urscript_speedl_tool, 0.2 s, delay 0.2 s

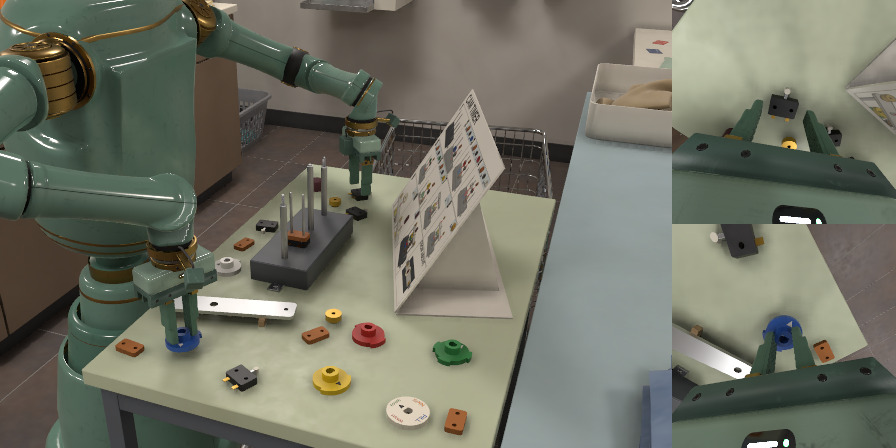R -228 624 905, 0 100 0, -72 0 -69, 23. L 56 630 1480, 0 100 0, 35 0 -94, 57. Base. Camera 662, 0 44 90, 100 0 0

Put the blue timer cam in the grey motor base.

speedl(in_tool([-0.011, -0.031, -0.135, 0.01, 0.00, 0.68]), a=5) # right
rq_move(227) # right
speedl(in_tool([0.000, 0.000, 0.000, 0.00, 0.00, 0.00]), a=5) # left
rq_move(122) # left
set_base([0.000, 0.000, 0.00])
